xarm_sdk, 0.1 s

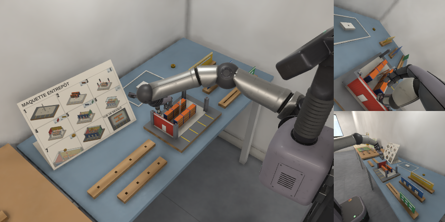R 586 -121 878, -2 -6 -100, -10 -99 6, 26, tips 13 20 105, 20 59 105, 5 59 106, -9 33 55. Base. Camera 36 685 1809, 40 -60 -69, -84 -54 -1
arm.set_servo_cartesian([586.0, -120.8, 878.4, 176.5, 0.7, -5.6])
arm.set_gripper_position(273)
arm.move_thumb(12.7, 20.1, 104.7)
arm.move_index(20.0, 58.5, 105.3)
arm.move_middle(5.0, 58.7, 105.5)
arm.move_ring(-8.6, 33.4, 55.1)
base.move(0.0, 0.0, 0.0)

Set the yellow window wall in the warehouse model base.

arm.set_servo_cartesian([585.7, -120.8, 878.4, 176.5, 0.7, -5.6])
arm.move_thumb(12.7, 20.0, 104.8)
arm.move_index(20.0, 58.6, 105.2)
arm.move_middle(4.9, 58.5, 105.5)
arm.move_ring(-8.6, 33.6, 54.5)
base.move(22.8, -14.2, 0.8)
